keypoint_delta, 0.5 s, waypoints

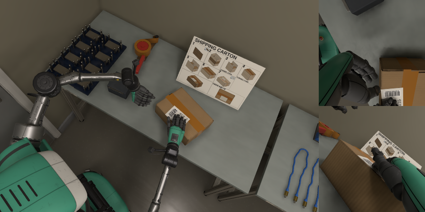R 176 1230 443, 16 77 61, 17 -63 75, 0, tips 55 104 75, 24 110 122, 8 114 125, -13 109 121, -32 104 103. L 45 1116 559, 84 52 -16, 51 -85 -12, 13, tips 15 -33 124, 21 -61 125, 4 -61 125, -13 -61 122, -28 -63 109. Base. Camera 2122, 7 91 42, 100 -8 0

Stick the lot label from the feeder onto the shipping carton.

R529511478497508489500504497t501500500i493490504m490486502r503500500l500500500 L502500501497505501501497500t500501500i500500500m500500500l500501500 B500500500
